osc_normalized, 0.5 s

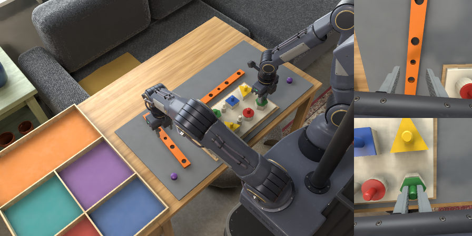R 354 -142 72, 0 0 -100, 1 -100 0, 15. L 517 267 81, 0 0 -100, -11 -99 0, 50. Base. Camera -159 672 1233, 48 -34 -81, -65 -75 -7

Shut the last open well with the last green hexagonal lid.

[-0.002, 0.000, -0.037, 0.000, 0.000, 0.000, 0.83, 0.000, 0.000, 0.000, 0.000, 0.000, 0.000, 0.09, 0.000, 0.000, 0.000]
